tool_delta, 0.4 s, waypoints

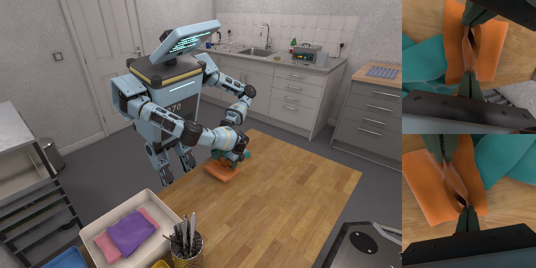R 154 875 977, -14 99 0, 72 10 68, 2. L 71 855 1049, -27 90 -34, -68 -43 -59, 2. Base. Camera 1651, -2 54 84, 100 4 0

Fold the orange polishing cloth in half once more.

R500501500499500500498 L500500500502500500498 B500500500
